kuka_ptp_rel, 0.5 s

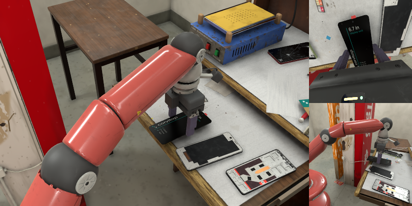R joints -20 41 -7 41 5 99 17, 643 185 34, -1 -1 -100, -2 -100 1, 72. Torso joints 194. Camera 264 -279 649, 39 62 -68, 84 -54 0

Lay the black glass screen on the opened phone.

PTP_REL {A1 2.08, A2 -0.78, A3 -0.38, A4 1.31, A5 0.22, A6 -0.56, A7 -0.71}
GRIP(68.9)
